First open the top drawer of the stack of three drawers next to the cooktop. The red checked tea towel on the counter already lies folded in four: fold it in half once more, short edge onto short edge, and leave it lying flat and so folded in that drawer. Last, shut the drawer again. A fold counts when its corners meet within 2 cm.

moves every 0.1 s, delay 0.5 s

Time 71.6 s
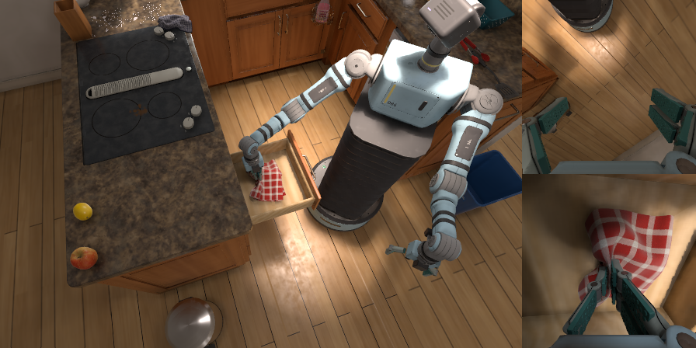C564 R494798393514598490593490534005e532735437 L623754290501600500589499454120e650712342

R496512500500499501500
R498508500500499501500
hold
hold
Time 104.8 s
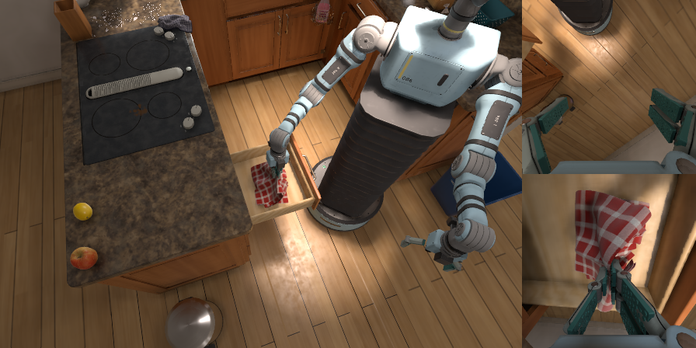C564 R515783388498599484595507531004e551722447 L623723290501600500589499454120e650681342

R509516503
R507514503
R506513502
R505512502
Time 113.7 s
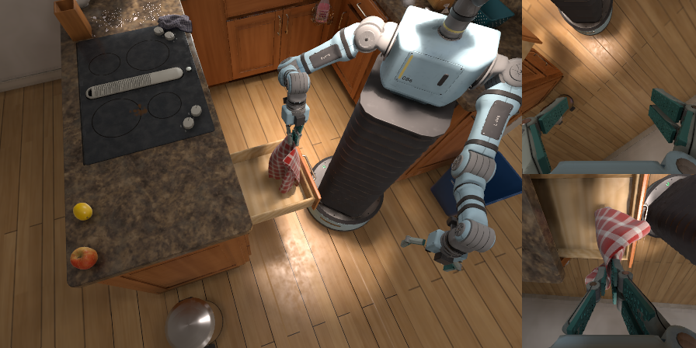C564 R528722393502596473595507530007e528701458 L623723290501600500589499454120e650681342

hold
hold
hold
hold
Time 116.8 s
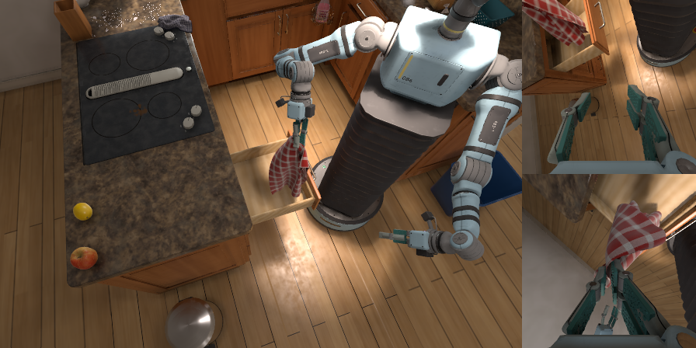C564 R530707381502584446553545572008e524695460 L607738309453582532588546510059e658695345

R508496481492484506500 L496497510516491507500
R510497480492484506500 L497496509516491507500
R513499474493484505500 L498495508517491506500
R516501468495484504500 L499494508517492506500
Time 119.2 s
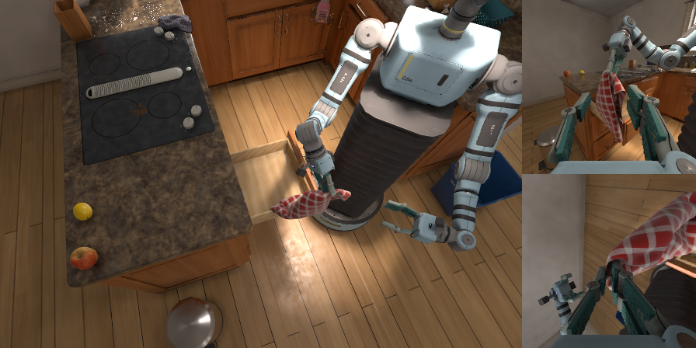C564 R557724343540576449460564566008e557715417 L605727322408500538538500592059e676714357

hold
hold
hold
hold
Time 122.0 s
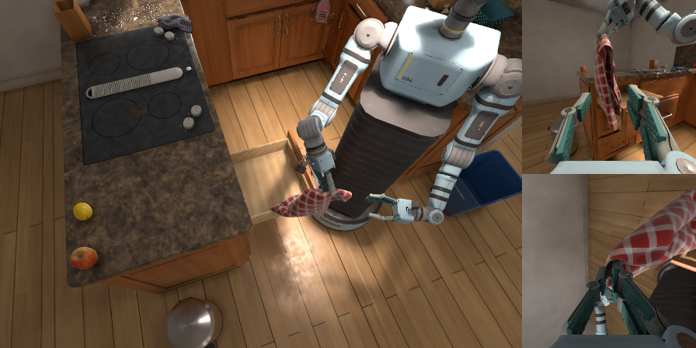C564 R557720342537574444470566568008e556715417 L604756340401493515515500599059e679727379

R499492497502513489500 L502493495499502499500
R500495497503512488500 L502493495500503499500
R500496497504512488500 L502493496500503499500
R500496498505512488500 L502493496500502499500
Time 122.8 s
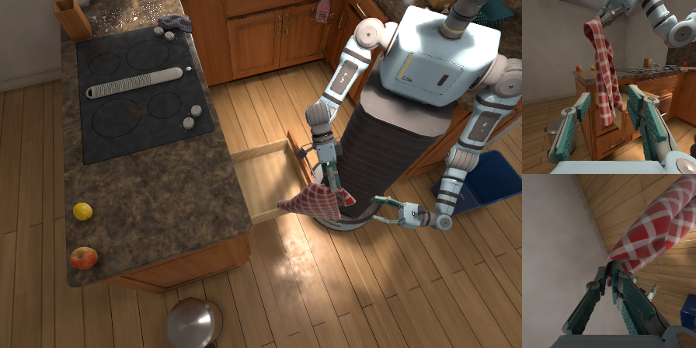C564 R555706339526568431518566573008e556713415 L606751335402495521521500598059e680725374

R500499497505512487500 L501494495499502500500
R500499497505511487500 L501493495500502499500
R500499498504512488500 L501493495500502499500
R500499498504512489500 L502493496500502499500
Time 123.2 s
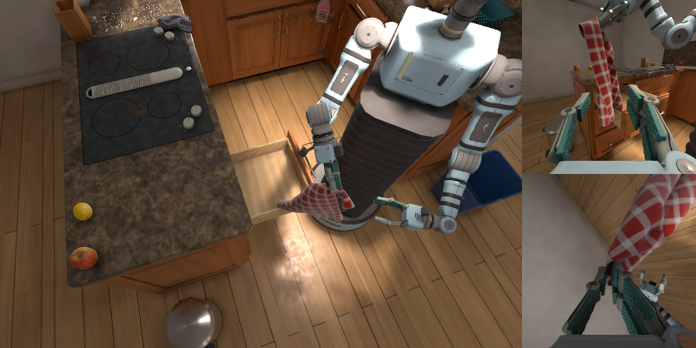C564 R555705338526568431542556571008e556713414 L607748333403497524524500597059e680724372

R500499498503510489500 L502493496500502499500
R500499499503509491500 L502494496500502499500
R500499500502505495500 L501496498
hold
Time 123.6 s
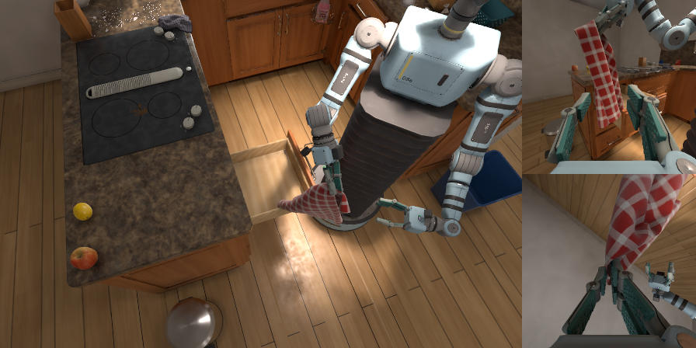C564 R555705337527568431563541565007e556712412 L607745331404499527527500596059e680723369

hold
L500500500
hold
hold
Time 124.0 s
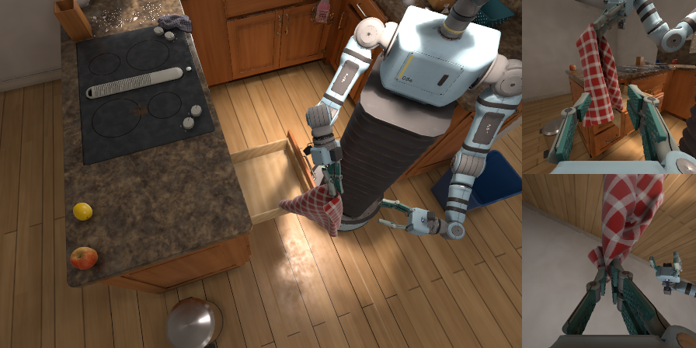C564 R555705337526567431577528557007e557712412 L608743329405500530530500595059e680721367

hold
hold
hold
hold
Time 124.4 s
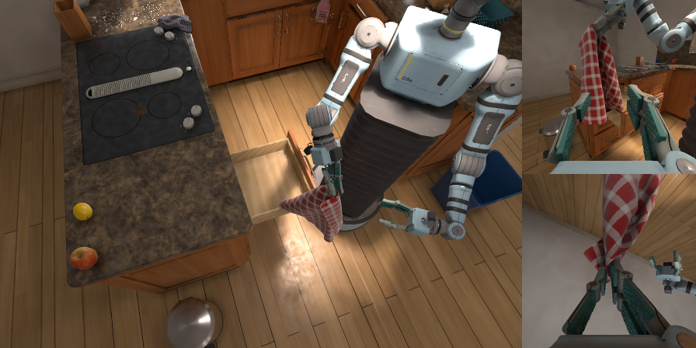C564 R555705336526567431577528557007e557712412 L608743329405500530530500595059e680721366

hold
hold
hold
hold
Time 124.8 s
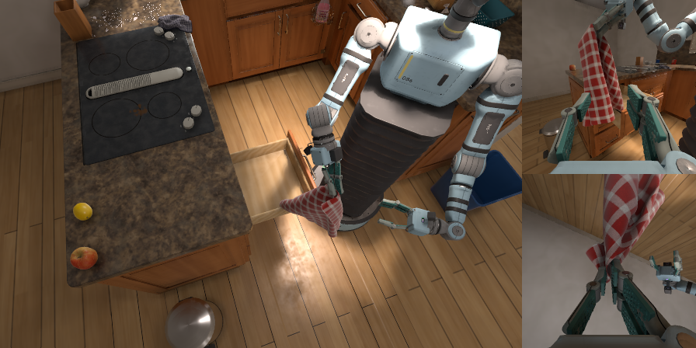C564 R555705336526567431577528557007e557712412 L608743329405500530530500595059e680721366

hold
hold
hold
hold
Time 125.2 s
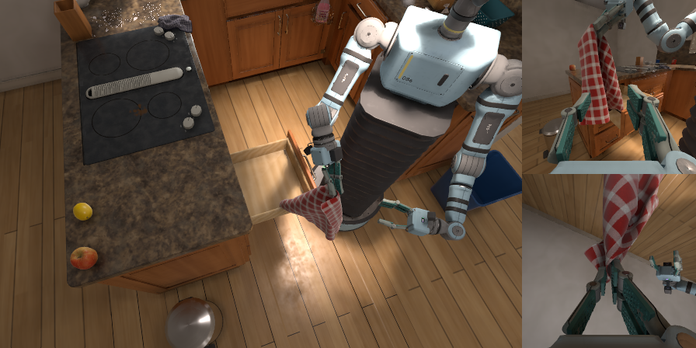C564 R555705336526567431577528557007e557712412 L608743329405500530530500595059e680721366

hold
hold
hold
hold
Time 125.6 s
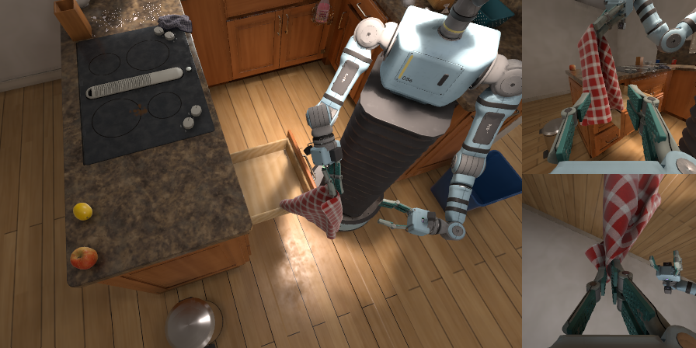C564 R555705336526567431577528557007e557712412 L608743329405500530530500595059e680721366

hold
hold
hold
hold
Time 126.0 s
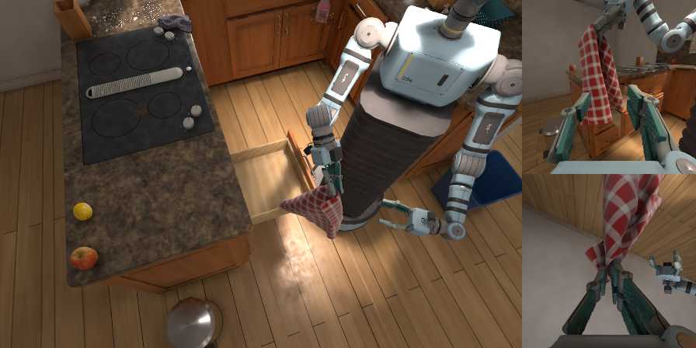C564 R555705336526567431577528557007e557712412 L608743329405500530530500595059e680721366

hold
hold
hold
R500501500499498502500 L499498501494502501500
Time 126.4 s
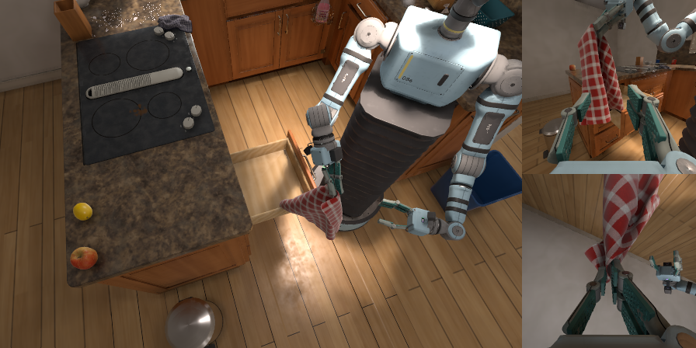C564 R555705336526567431577528557007e557712412 L608743329405500530530500595059e680721366

R500503501498494506500 L497497503489503502500
R500504502498492509500 L495496503485504503500
R501505502497491510500 L494495504483505503500
R501505502497490510500 L495495504483505503500
R501505502498490510500 L495495503483504503500
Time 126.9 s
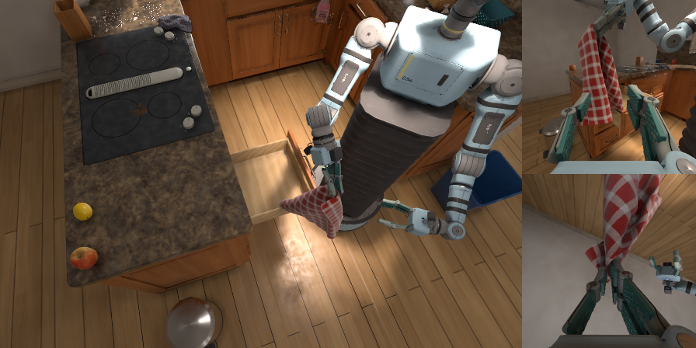C564 R555705336526567431577528557007e557712412 L608743329405500530530500595059e680721366

R500505502498490510500 L495495503483505503500
R500505501497490510500 L496495503483505504500
R500506502497490510500 L496496502483505504500
R500506503497489511500 L496496502483505504500
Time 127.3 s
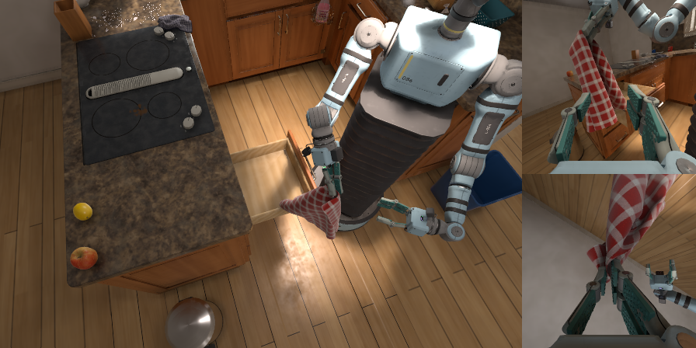C564 R555706337526568431567538563007e557712413 L606741331406503535535520591059e678720365

R501506503497489511500 L496496503483506504500
R501506502497490511500 L497496503483506504500
R501506502498490510500 L497496502483505504500
R501506503498489509500 L497496502483505504500
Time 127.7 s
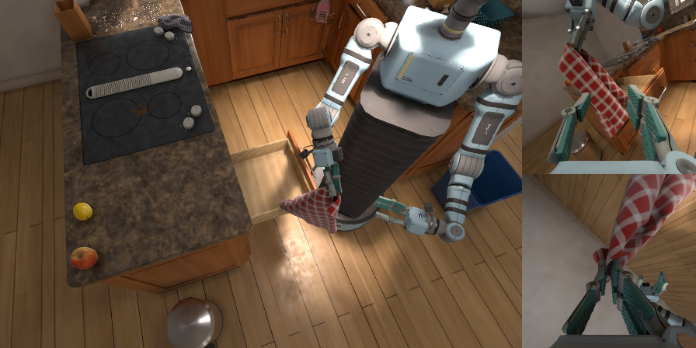C564 R555709337526569433551550571008e558713413 L604739332409508540539544581059e677720364

R501507503498488507500 L497495502483506504500
R501508503498487506500 L497496502483506504500
R501508504499487506500 L497496501484506504500
R502509504499486506500 L497496501484506505500
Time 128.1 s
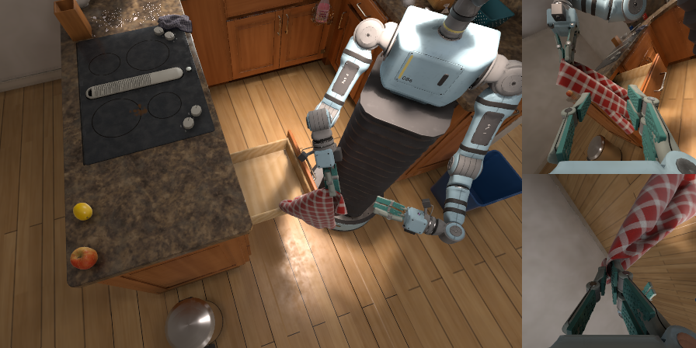C564 R556711338525570434531559574008e559715414 L603737333411513544542565564059e675719363

R502508504498487506500 L497496501484506505500
R501508504498487506500 L497496501484506504500
R501509504499487506500 L498497500483506504500
R501509504499487506500 L498496500483507505500
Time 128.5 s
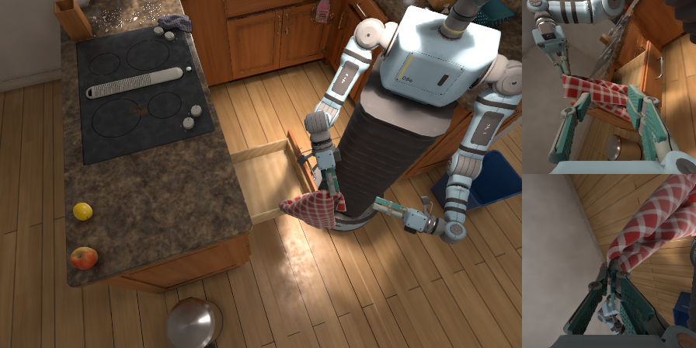C564 R556714339528571436510564576003e558715416 L601736334414520547542581542059e673718362

R501509504499487506500 L498496500484507505500
R501509504499487506500 L498497500485507504500
R501507503499488506500 L498497500486506504500
R501505503499491505500 L498497500489504503500
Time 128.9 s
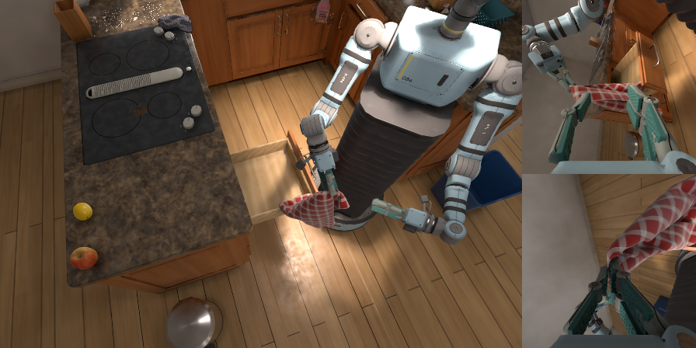C564 R557718341534573441489566575003e557715417 L600734334417526549538591517059e671717361

R501502502 L499498500494502502500
hold
R500500500500500500500
hold
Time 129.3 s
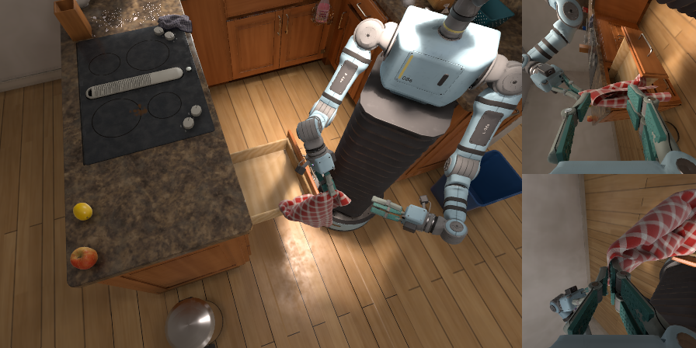C564 R557722342539575447469565569003e556715417 L599733334420532550532594491059e669716360

hold
hold
L500499500495503501500
L499498500490505503500
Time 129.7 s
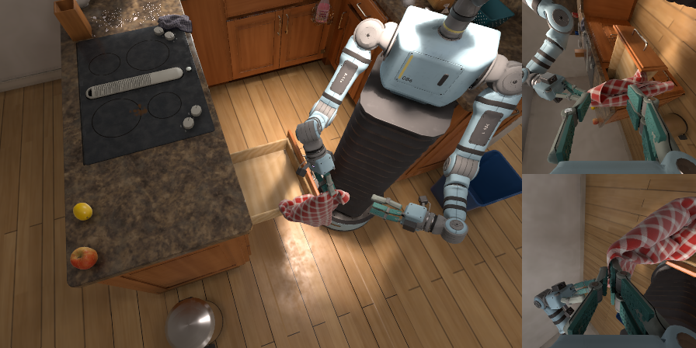C564 R557724343540576449461564566003e557715417 L599732334421535550529594480059e668716360

L498496499486506504500
L498496499484507504500
L498496499484508504500
L499496498484508505500
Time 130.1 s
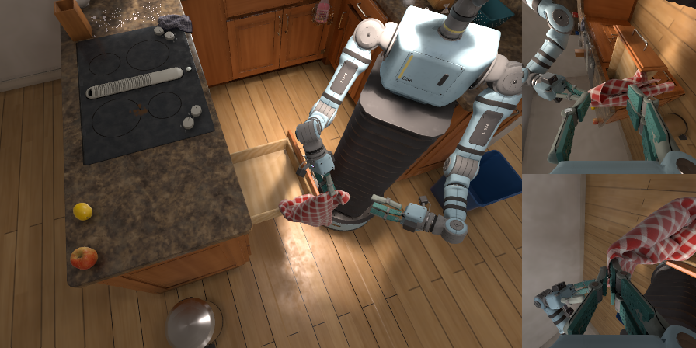C564 R557724343540576449461564566003e557715417 L599732334421535550529594480059e668716360

L499496498484508505500
L499496498484508504500
L499495498484508504500
L499495497484508504500
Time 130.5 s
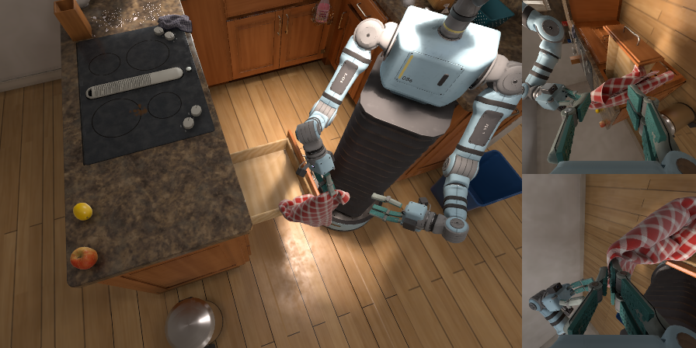C564 R557724343540576449461564566003e557715417 L598731334423541549522589461059e667715359

L499496496485509504500
L499496497485509504500
L499495497484509504500
L499494496484509504500
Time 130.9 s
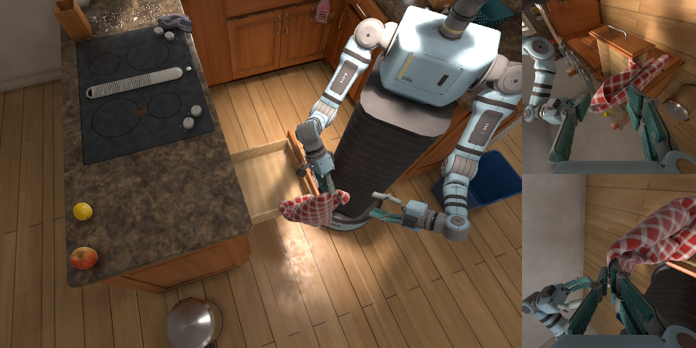C564 R557724343540576449461564566003e557715417 L598730333426547548510578438059e665713359

L499495496485509503500
L500495497485509503500
L500495497485509503500
L500494496485509504500
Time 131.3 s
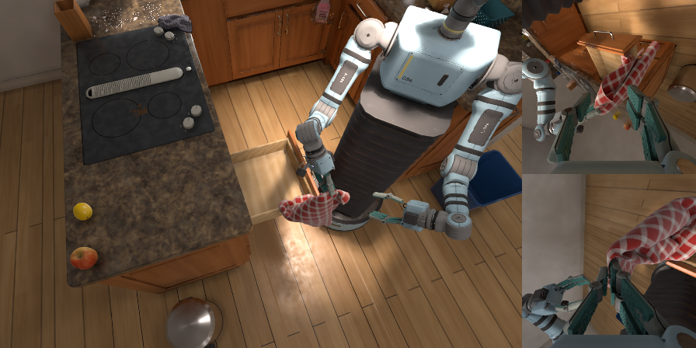C564 R557724343540576449461564566003e557715417 L597728332429554545497562422059e663712357

L500494495484510503500
L500494496485510503500
L500494496485510503500
L501494496485509502500
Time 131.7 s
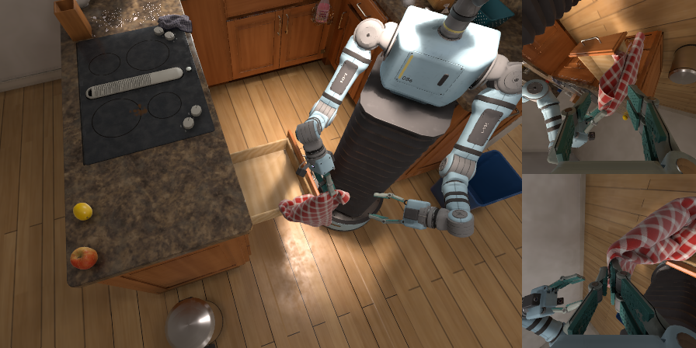C564 R557724343540576449461564566003e557715417 L597726330432560542482542411059e661710357

L500494496487508502500
L499495497490507502500
L500497498495504501500
hold
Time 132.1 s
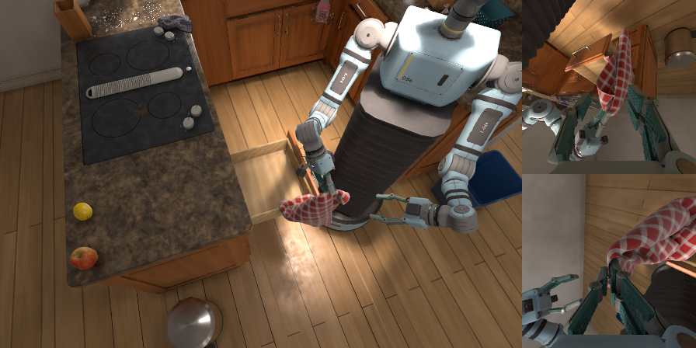C564 R557724343540576449461564566003e557715417 L597723328434566537468519407059e659709356

L500500500500500500500
hold
L501501502
L506507512500497500500
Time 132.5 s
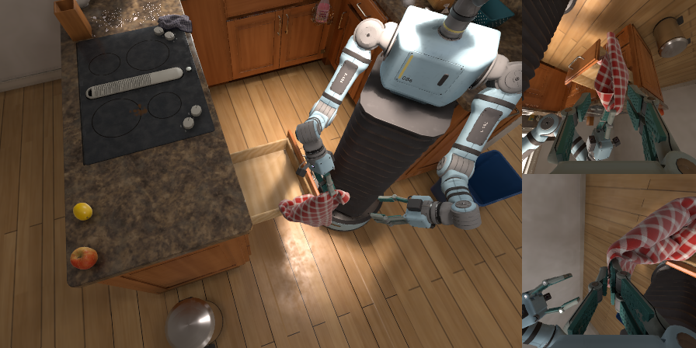C564 R557724343540576449461564566003e557715417 L597721326436570532456501410059e657708355

L511515523500495500500
L515520532500493500500
R501499501 L516521534500493500500
L516522535501493500500
L516521533502493500500
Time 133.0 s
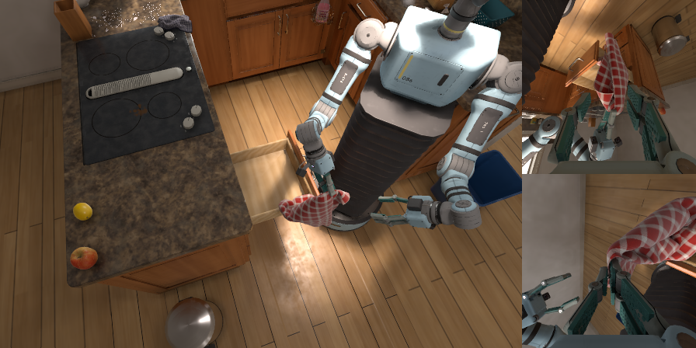C564 R557724343540576449461564566003e557715417 L597721326437571531455499411059e657708355

L515519530502494500500
L513516525501496500500
L508509515501498500500
L503504506
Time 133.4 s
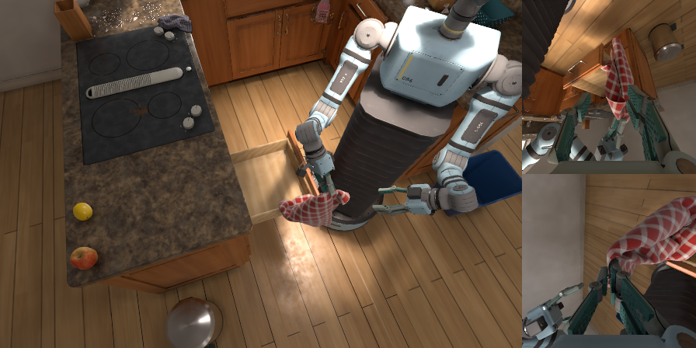C564 R557724343540576449461564566003e556715417 L603728338434571523465498406059e663720369

hold
L500500500
L500499499501500500480
L500499497506497500500
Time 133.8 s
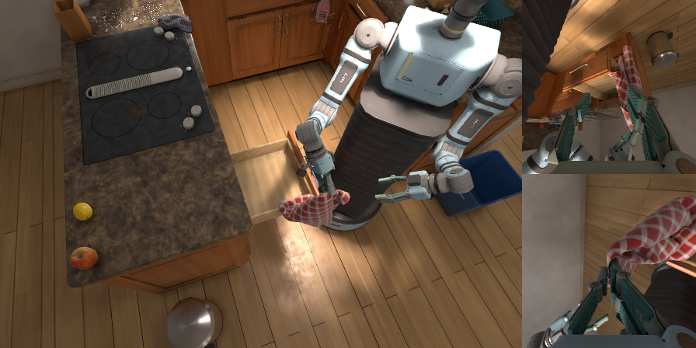C564 R557724343540576449461564566003e557715417 L609736350431571517474498403059e671728385

L500499495511494501500
L501499492514492502500
L501499491516491503500
L500498490517490503500
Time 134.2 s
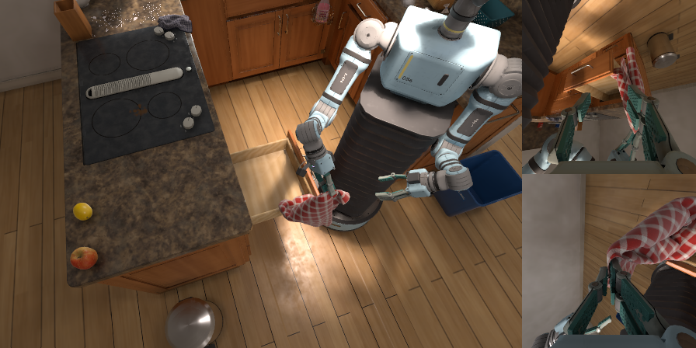C564 R557724343540576449461564566003e557715417 L610737352431570517475499403059e672729386

R500500500500499500500 L499498490517490502500
L499498491516490502500
L499498492515491503500
L499497491516491503500
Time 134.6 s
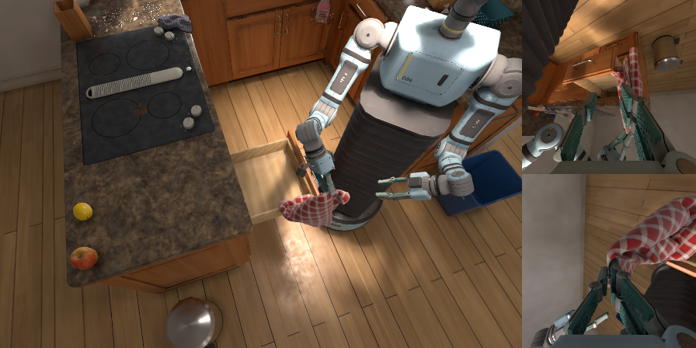C564 R557724343540576449461564566003e557715417 L609737350429567522482512402039e675728383

L499497491516490502500
L499498491516490502500
L500498492516490502500
L500498492517490503500
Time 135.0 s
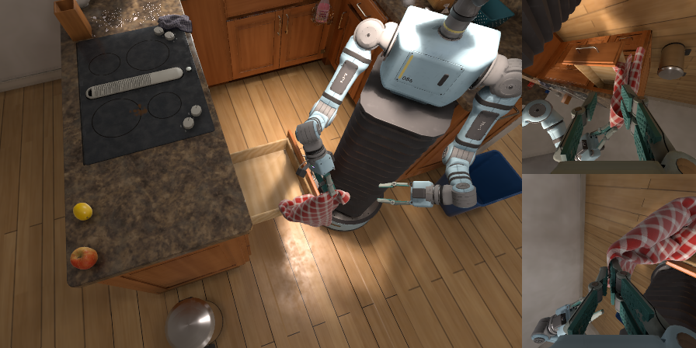C564 R557724343540576450461564566003e556715417 L609736346423558527494536407039e679726378

L499499493516490503500
L499499493516490502500
L498498494516491502500
L498498495517493500500
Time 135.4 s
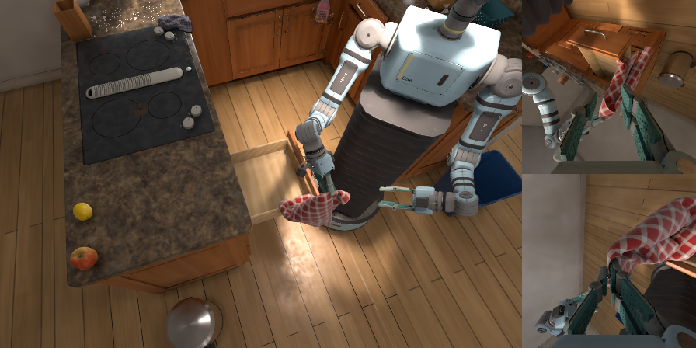C564 R557724343540576449461564566003e556715417 L609735342418549529504557418039e682725375

L499499495518495499500
L499499496519495498500
L499498496518495498500
L499499497518496498500
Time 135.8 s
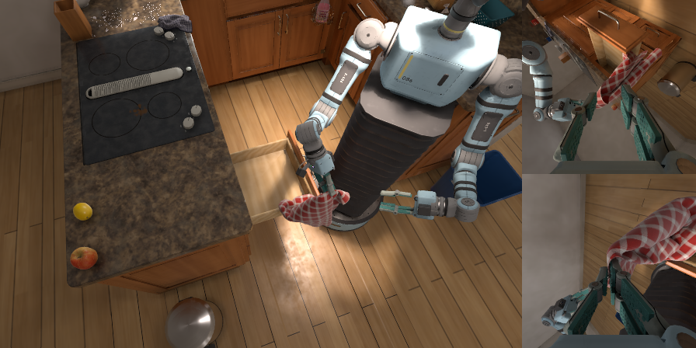C564 R557724343540576449461564566003e556715417 L608734338412538528512575436039e685725374

L498499497518496498500
L498499497518496498500
L498499497518496498500
L498499498518496497500
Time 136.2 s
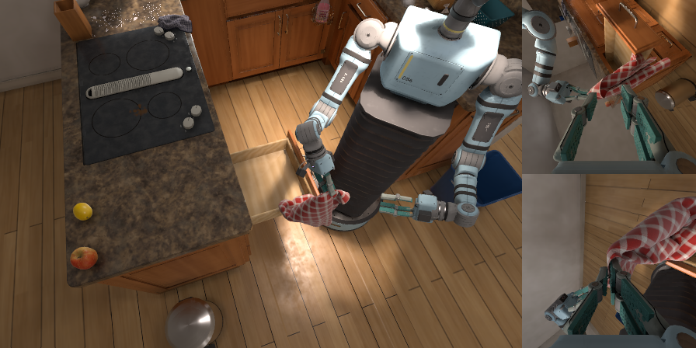C564 R557724343540576449461564566003e556715417 L607733336410531530518590460039e684724373

L497499499518496497500
L497499498518495498500
L498499498519495498500
L498498498519496498500
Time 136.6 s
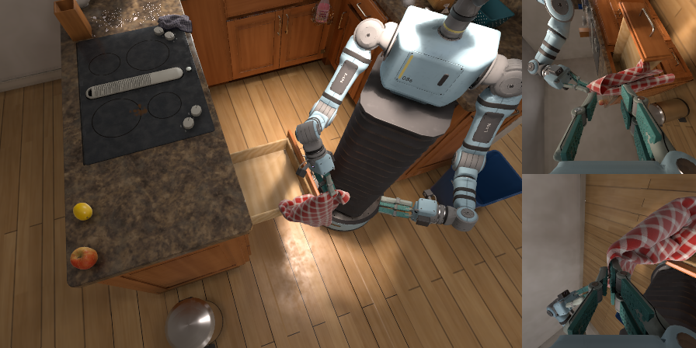C564 R557724343540576449461564566003e556715417 L607733335409525532522597486039e683723371

L498499498518496498500
L498499498518496498500
L498499498518496498500
L498499498516496498500
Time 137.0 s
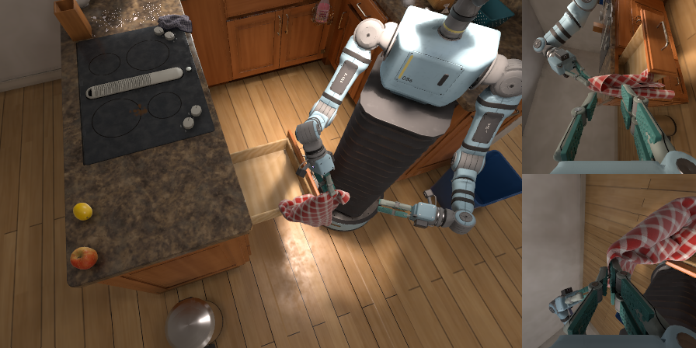C564 R557724343540576449461564566003e556715417 L605733334408520533526596514039e682723370

L499499499513496498500
L499499500509498499500
hold
L500500500
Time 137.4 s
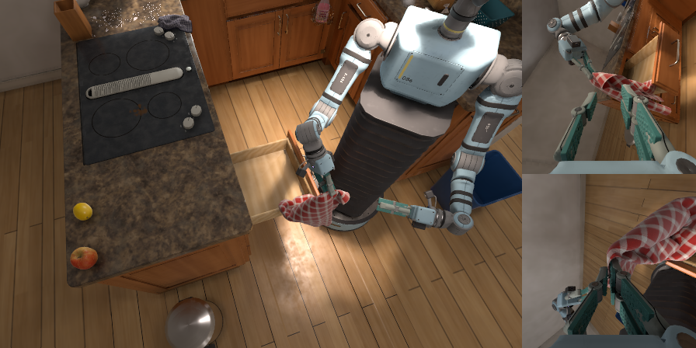C564 R557724343540576449461564566003e556715417 L605732333406514532527587541039e682723370

hold
L500500500500500500500
L499500501505499499500
L498499501512499497500
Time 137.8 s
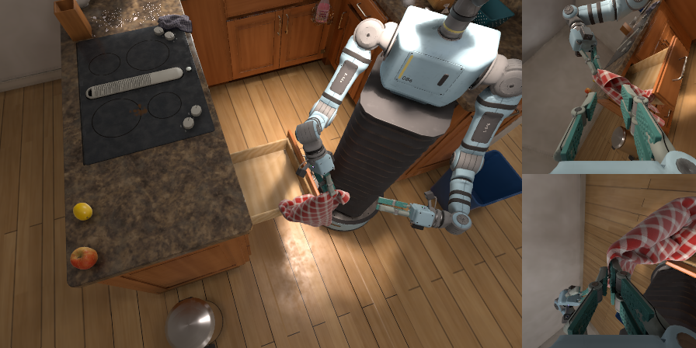C564 R557724343540576450461564566003e556715417 L604732332405510530526576559039e682723371

L498499501516499496500
L497499501517499496500
L497500501518499496500
L497500501518500496500
L497499501518500496500
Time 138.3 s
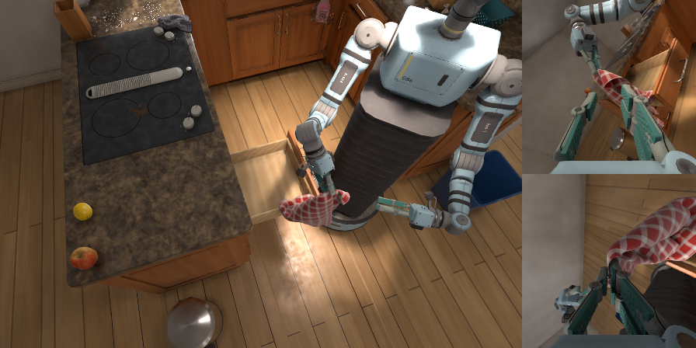C564 R557724343540576450461564566003e556715417 L604732332405509530526574561039e681723371

L497499501518499496500
L497500501518499496500
L497500501518499496500
L497499501518499496500
